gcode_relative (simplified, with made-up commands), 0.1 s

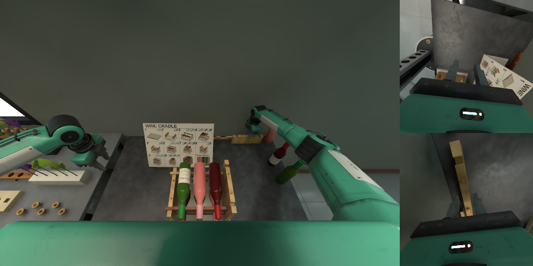R 741 -348 100, 0 0 -100, -100 -1 0, 34. L 400 399 321, 0 0 -100, 100 2 0, 38. Base. Head 0 49. Camera 134 1 826, 65 0 -76, 0 -100 0

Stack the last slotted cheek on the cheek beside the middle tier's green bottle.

T1 G91 G1 X-0.1 Y-0.3 Z-8.8
